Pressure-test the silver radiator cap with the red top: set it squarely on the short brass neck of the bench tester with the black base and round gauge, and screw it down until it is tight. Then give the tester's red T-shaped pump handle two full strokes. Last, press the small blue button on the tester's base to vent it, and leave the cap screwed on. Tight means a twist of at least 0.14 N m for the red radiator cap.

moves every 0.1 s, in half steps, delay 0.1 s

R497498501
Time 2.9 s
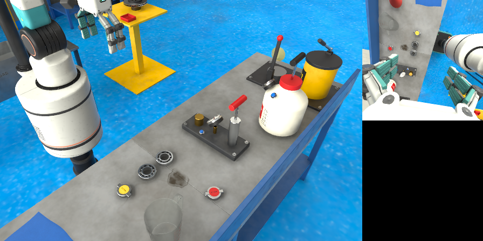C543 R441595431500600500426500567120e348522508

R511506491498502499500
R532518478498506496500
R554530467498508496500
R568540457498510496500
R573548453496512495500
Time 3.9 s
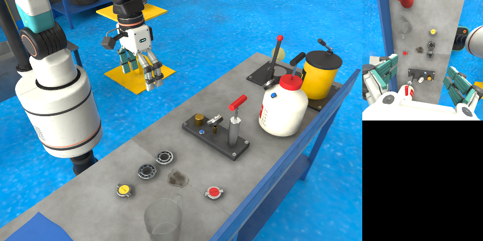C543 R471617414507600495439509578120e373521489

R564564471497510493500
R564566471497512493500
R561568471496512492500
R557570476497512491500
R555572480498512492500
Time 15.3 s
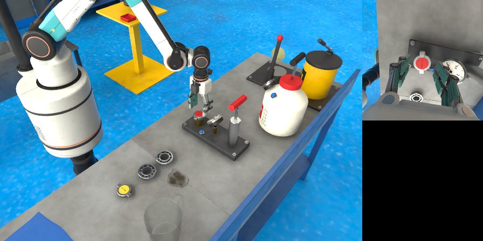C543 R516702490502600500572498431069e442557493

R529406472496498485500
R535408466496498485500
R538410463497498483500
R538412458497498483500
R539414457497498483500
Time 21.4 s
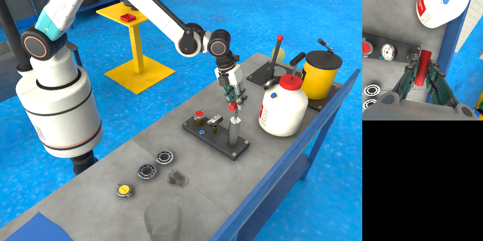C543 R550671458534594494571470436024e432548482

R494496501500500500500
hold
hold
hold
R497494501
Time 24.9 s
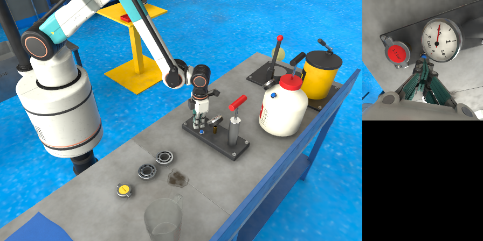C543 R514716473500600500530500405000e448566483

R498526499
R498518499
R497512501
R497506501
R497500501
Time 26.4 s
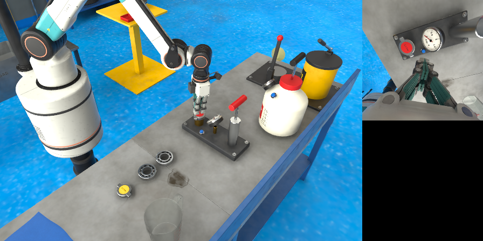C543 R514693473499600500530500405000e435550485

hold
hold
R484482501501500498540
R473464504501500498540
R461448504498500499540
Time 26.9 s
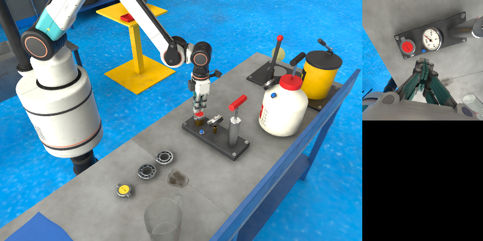C543 R513690473500600500530500405000e433548485

R455442505498500499540
R459448506500500500540
R469460506502500501540
R483478503500500500540
R493492500500500500540
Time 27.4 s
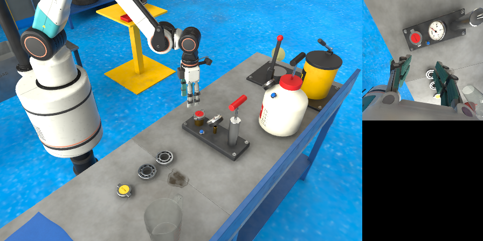C543 R503677475500600500530500405079e420538488

R498498499500500500525
R498498499
hold
hold
hold
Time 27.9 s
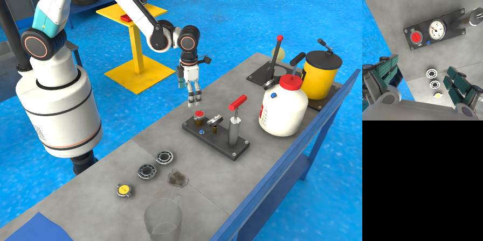C543 R503677475500600500530500405119e419537488

hold
hold
hold
hold
hold
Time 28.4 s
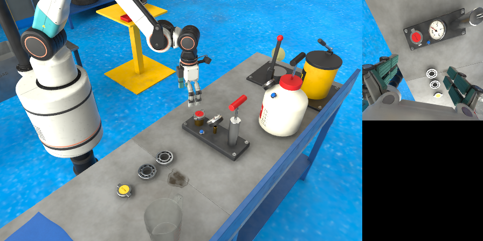C543 R503677475500600500530500405119e419537488

hold
hold
hold
hold
hold
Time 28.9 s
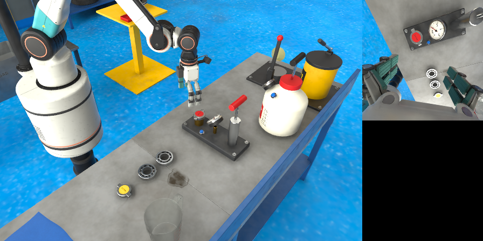C543 R503677475500600500530500405119e419537488

done
